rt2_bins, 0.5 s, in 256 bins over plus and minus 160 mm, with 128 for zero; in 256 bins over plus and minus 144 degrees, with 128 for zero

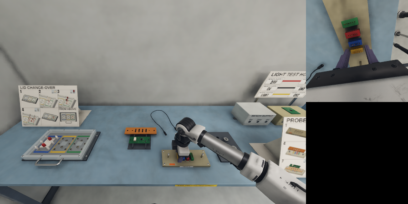R 580 -132 37, 0 0 -100, -100 -3 0, 46. Base. Camera 258 2 609, 82 2 -57, 2 -100 0

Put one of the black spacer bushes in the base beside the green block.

0 137 97 165 128 128 128 185 128 128 128
